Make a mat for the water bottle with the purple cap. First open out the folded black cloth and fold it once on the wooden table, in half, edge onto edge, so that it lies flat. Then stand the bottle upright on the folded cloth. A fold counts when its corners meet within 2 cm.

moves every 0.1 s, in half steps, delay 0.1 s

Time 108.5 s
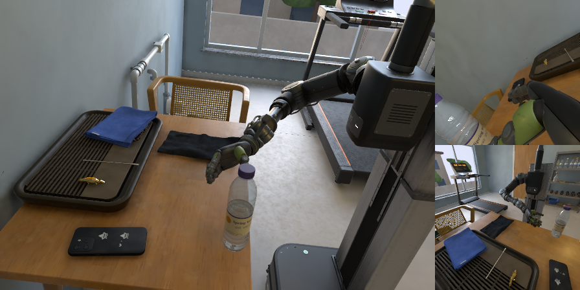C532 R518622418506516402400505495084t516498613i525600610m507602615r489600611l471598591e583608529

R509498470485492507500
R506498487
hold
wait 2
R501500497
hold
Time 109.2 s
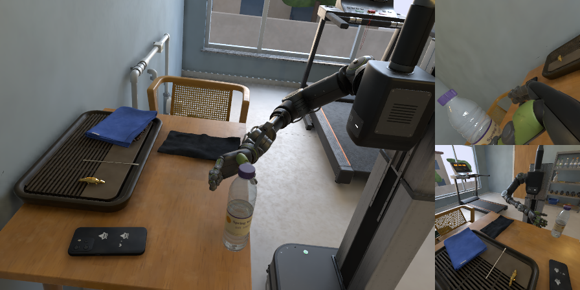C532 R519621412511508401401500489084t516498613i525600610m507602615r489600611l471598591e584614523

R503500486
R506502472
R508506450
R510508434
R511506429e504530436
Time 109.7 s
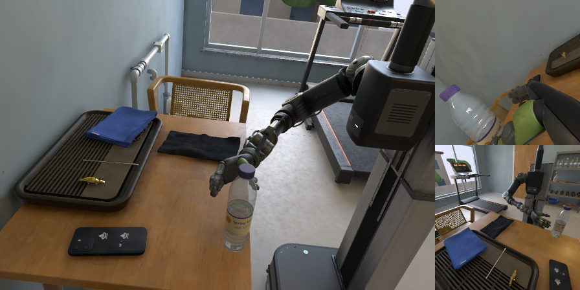C532 R521622406511508401401500489084t516498613i525600610m507602615r489600611l471598591e584616519

R509502432e507526436
R506500439502500499500e509522440
R507498444e508518442
R506500454e509514451
R506500465e510510463
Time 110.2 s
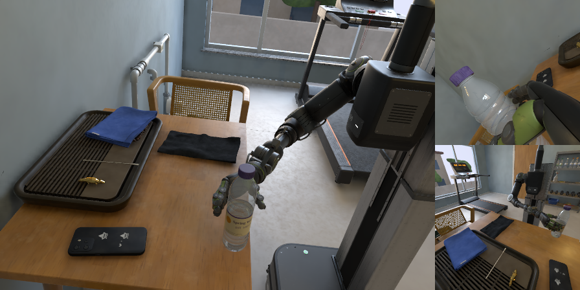C532 R522623390511509401401500489084t516498613i525600610m507602615r489600611l471598591e585622504

R503498479e505506478
R502498492e503504491
hold
hold
hold
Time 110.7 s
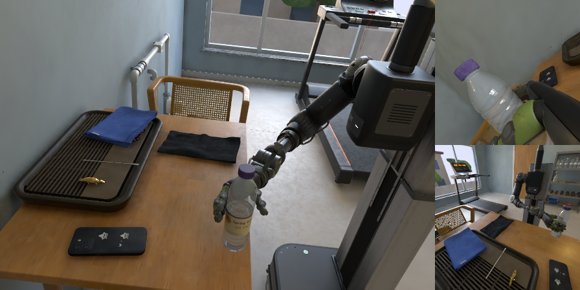C532 R523623387511509401401500489084t516498613i525600610m507602615r489600611l471598591e586623499

hold
hold
R500500500
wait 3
Rt500504500i500496501m500496500r500497501l501497502
Rt500510500i500491503m500490500r500491500l501493504
Rt500511500i500491503m500489500r500490500l501492504
Rt500510500i500493502m500489500r500490499l500492504
Rt500510500i500491502m500489500r500491499l500491503
Rt500510500i499500500m500489500r500488500l500490503
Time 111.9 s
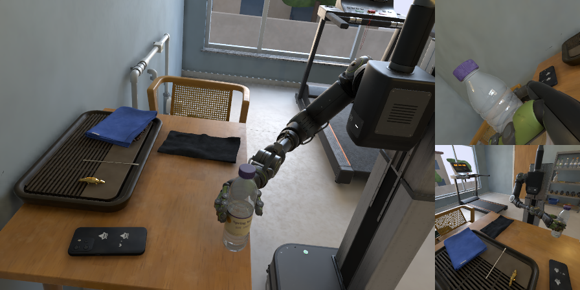C532 R523623387511509401401500489063t516510614i525590613m507589615r489587611l471588595e586623499

Rt500509500i500502500m500488500r500488500l501491502
Rt500500499i500499500m500501500r500499500l500504499
Rt501509499i500493501m500502499r500499500l500504499
Rt501518497i499490501m499500499r500498500l500503499
Rt501521496i499491500m499497499
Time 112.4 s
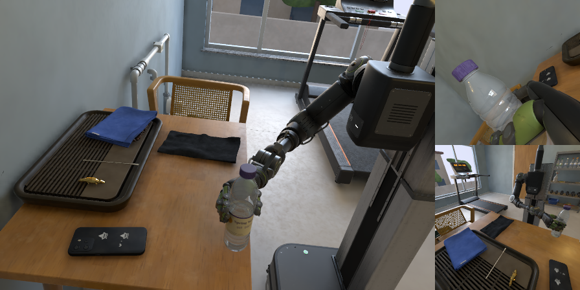C532 R523623387511509401401500489054t516513613i525586613m507582615r489582611l472585596e586623499

Rt501523496i499489501m500494500r500496500l500501500
R501496502i500489500m500494499r500495500l500503499
R501488502
R499474503l500499500
R500456500i500492500r500495500l500498501e502500496
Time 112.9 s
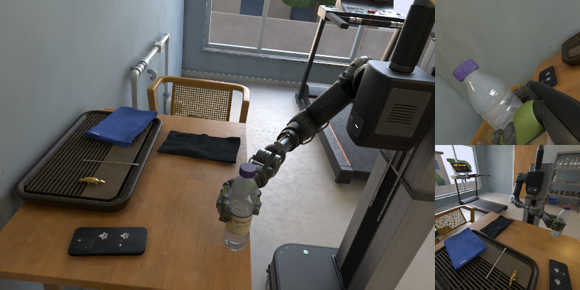C532 R523622387511509401401501489047t515517613i525581613m506579614r489582611l472587596e586623499

R502450499499500503500t503521496m500495500l500498501
R503456498t504520496i500492500m500496500r500495500l500498501
R501470502
R501484502
hold
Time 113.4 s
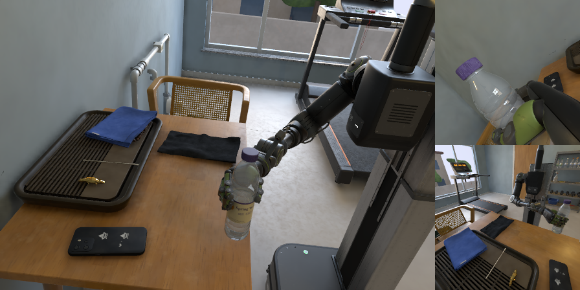C532 R523613387511509401401500489044t516519613i525580613m506577614r489579611l472584597e587623498

hold
R496496524
R492496550500504500500
R487496580500506500500
R487496594500506500500
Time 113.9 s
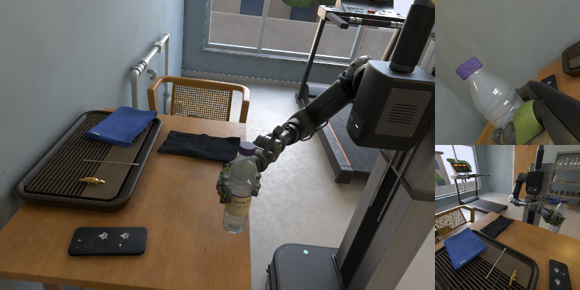C532 R521613393509509401400500491044t516519613i525580613m506577614r489579611l472584597e587623502

R484496601498506501500
R484494601498506501500
R484494601500506500500
R484494601500506500500
R484496601500506500500
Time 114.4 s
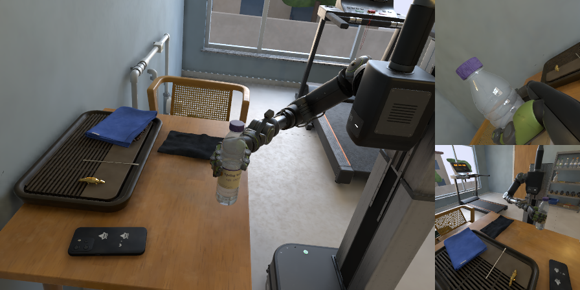C532 R517613415504509400400500496044t516519613i525580613m506577614r489579611l472584597e589619522

R483496599500506500500
R483496599500506500500
R481496600500508500500
R482496602500508500500e508412564
R484494601500506500500e510414553
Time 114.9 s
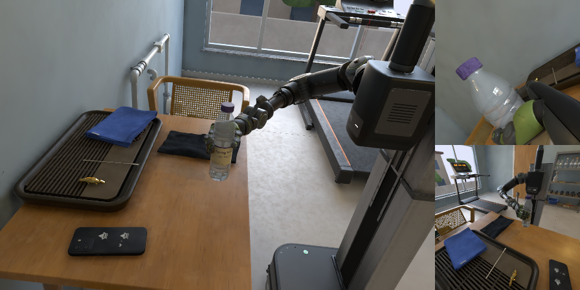C532 R512612443497508400400500503044t516519613i525580613m506577614r489579611l472584597e591604541

R484494601500506500500e514420544
R483496599500506500500e520434535
R483496599500506500500
R483496599502506499500
R484496598502508499500
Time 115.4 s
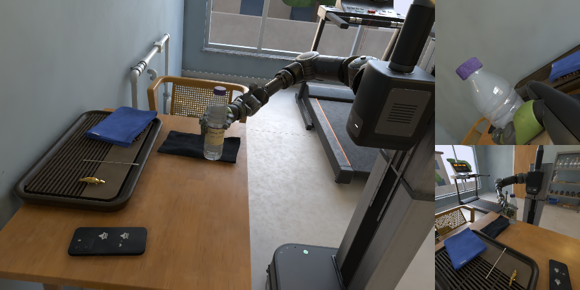C532 R507611468492508401400500508044t516519613i525580613m506577614r489579611l472584597e595586552

R483496596501508502500
R484496598501506502500
R484498593500506500500e517490508
R489508571
R494520542500504500500
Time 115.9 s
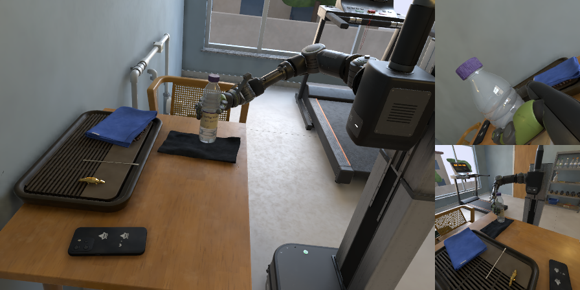C532 R502611493486508401401500514044t516519613i525580613m506577614r489579611l472584597e600580555

R498528515
R499526503
R501516497
hold
hold
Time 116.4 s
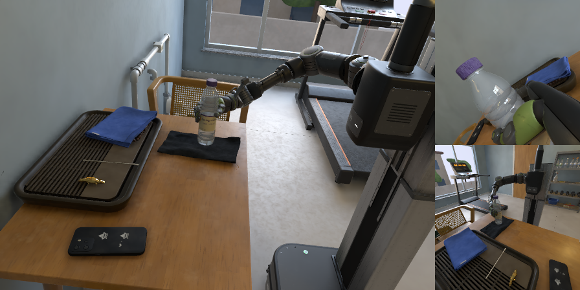C532 R501617496485508401401500515044t516519613i525580613m506577614r489579611l472584597e600581555

hold
hold
hold
hold
R502494496
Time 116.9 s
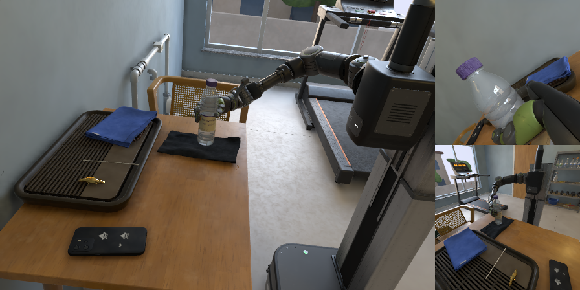C532 R501617496485508401401500515044t516519613i525580613m506577614r489579611l472584597e600581554

hold
hold
R502498499t502520496r500495499l500501500
hold
R502500499
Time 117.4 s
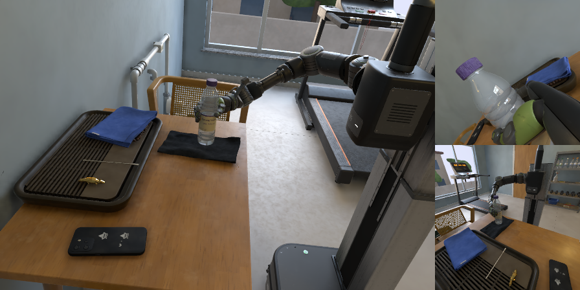C532 R501617496485508401401500515044t516519613i525580613m506577614r489579611l472584597e600581555

R503502498
R503506498
R501508497
R501508497
R501506497
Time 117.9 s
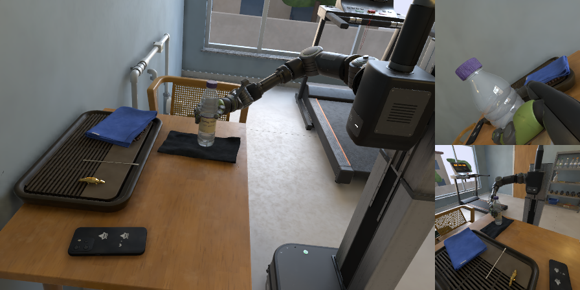C532 R501619496485508401401500515043t516519613i525580613m506577614r489579611l472585597e599582554

R503506498
R503506498
R502508499
R502508499
R502508499
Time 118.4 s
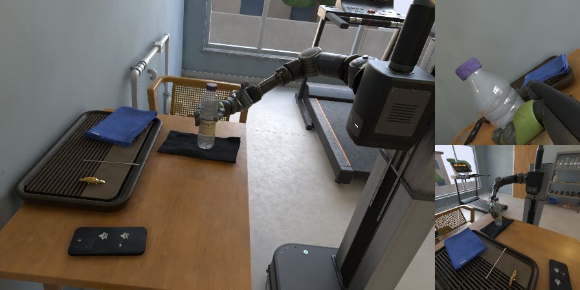C532 R501621496485508401401500515043t516519613i525580613m506577614r489578611l472585597e598583554

R502510499502500499500r500496500l500499500
R502496499
hold
Ri500492500l500498501
hold
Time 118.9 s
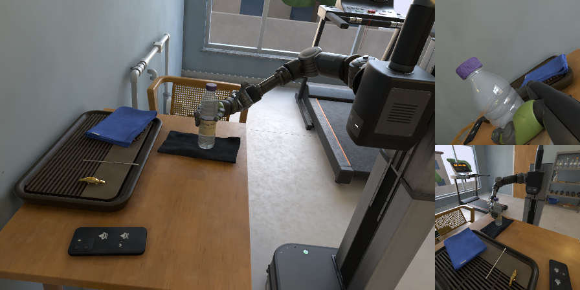C532 R501621496485508401401500515043t517519613i525580614m506576614r489578611l472583597e598583554

hold
Rl500501500
R501498497t501510499i500496500m500499500r500498500l500501500
Rt501500500i499500500m500499500r500499500l500499500
Rt500499500i500501500m500501500r500501500l501500500
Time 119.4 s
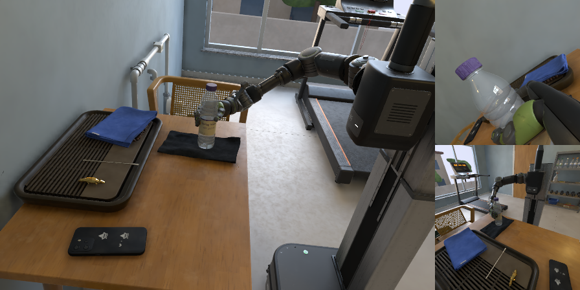C532 R501621496485508401401500515044t517518613i525580614m506577614r489579611l472584597e598583554

Rt500499500i500502500m500502500r500502500l500501500
Rt500499500m500503500r500503500l500502499
Ri500502500m500503500r500503500l500502499
Rt500493500i500510498m500513500r500510500l500504499
Rt500486500i500517496m500518500r500516500l499509496
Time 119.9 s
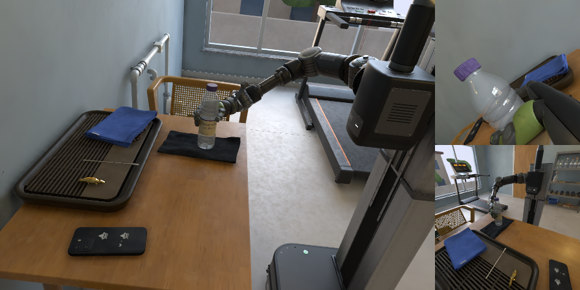C532 R501621496485508401401500515053t516513613i525584613m506580614r489582611l472584597e598583554

Rt500480499i500516496m500517500r500518499l499514493
Rt500488500i500509498m500512500l499510495
Rt500496500m500507500l499506497
Rt500502500l499504498
R503498508
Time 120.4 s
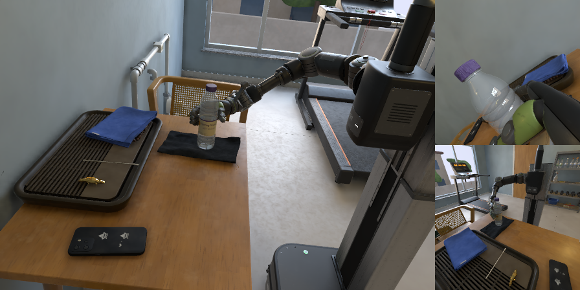C532 R501621496485508401401500515084t516496613i525600610m507601614r489601610l471594593e598583554

R505498523t500501500
R509498547
R513496568
R514490581
R515480583
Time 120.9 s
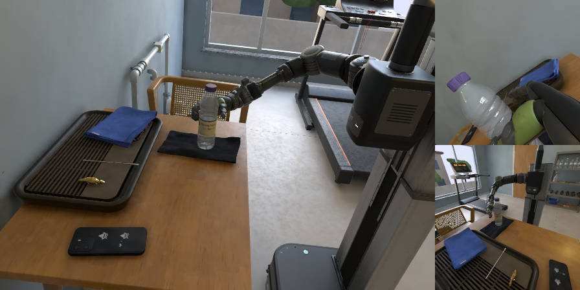C532 R503621507485508401401500515084t516498613i525600610m507602614r489602610l471597591e600581555

R515468578
R514458577
R512456566
R509464551e510482505
R507476529e504484502
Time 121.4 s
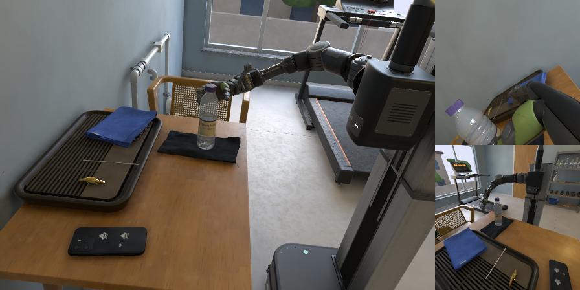C532 R506613525485508402401500515084t516498613i525600610m507602614r489602610l471597591e606577557

R503486512
hold
hold
hold
R502498511
R505498526
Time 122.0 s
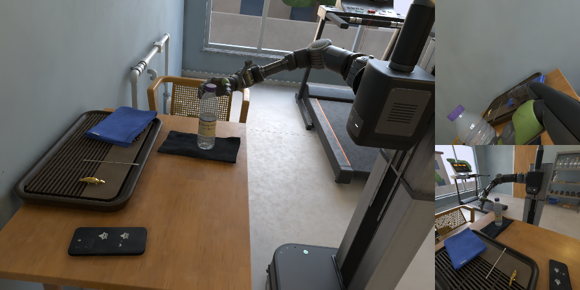C532 R506610528485508401401500515084t516498613i525600610m507602614r489602610l471597591e606575557

R510500548e490492499
R513500565e483488496
R513498575e476490492
R513498572e469494492
R512498559e472500490
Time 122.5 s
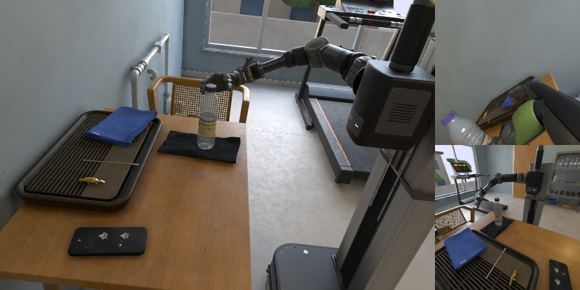C532 R508611543485508402401500515084t516498613i525600610m507602614r489602610l471597591e603574557

R507496541e480506491
R504498521
hold
hold
hold
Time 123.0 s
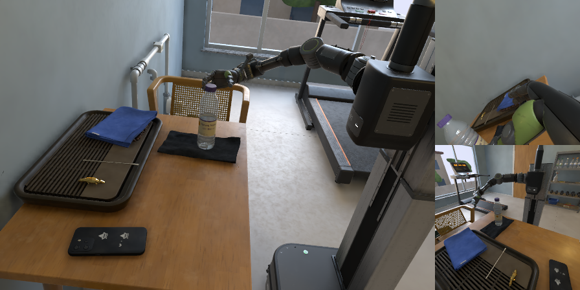C532 R509611551485508401401500515084t516498613i525600610m507602614r489602610l471597591e599574555

hold
hold
hold
hold
hold
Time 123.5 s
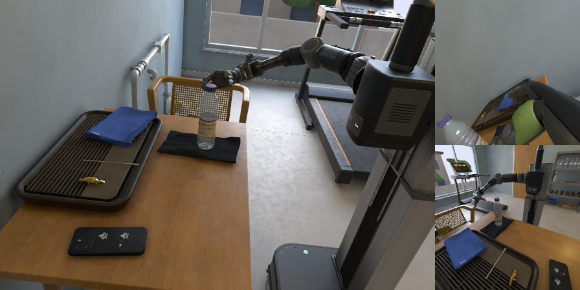C532 R509611551485508401401500515084t516498613i525600610m507602614r489602610l471597591e599574555

hold
hold
hold
hold
hold
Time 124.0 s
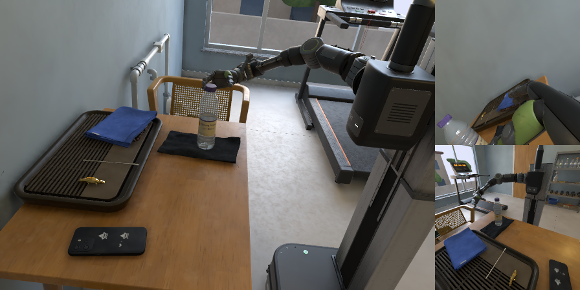C532 R509611551485508401401500515084t516498613i525600610m507602614r489602610l471597591e599574555

done
